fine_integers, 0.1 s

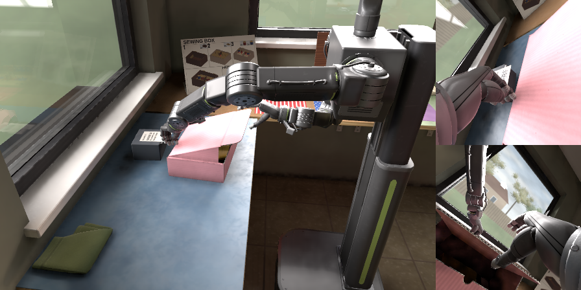R 391 -7 192, 86 0 -52, 52 0 86, 74, tips 13 -4 105, 18 83 105, 3 83 105, -11 83 102, -24 83 89. L 648 45 93, 5 -7 -100, -63 78 -9, 0, tips 11 -55 96, 17 -34 102, 3 -39 102, -10 -42 102, -23 -44 91. Base. Camera 295 1093 753, 15 -84 -52, -98 -17 -1
39105,-687,19248,16017,15956,9020,7402,1272,-392,10476,1767,8265,10528,339,8275,10528,-1086,8276,10245,-2390,8295,8851,64790,4468,9331,-10348,29324,-1257,0,1060,-5544,9566,1706,-3438,10229,276,-3927,10205,-1047,-4207,10238,-2321,-4420,9140,0,0,0

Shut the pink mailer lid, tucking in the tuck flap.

39064,-629,17955,15411,15075,9610,7409,1266,-392,10474,1763,8245,10526,344,8208,10527,-1082,8209,10242,-2376,8220,8876,64753,4515,8969,-10322,29333,-1223,0,1689,-6953,8545,1535,-2201,9504,396,-3607,10030,-1048,-4225,10246,-2327,-4414,9140,-21,-10,2
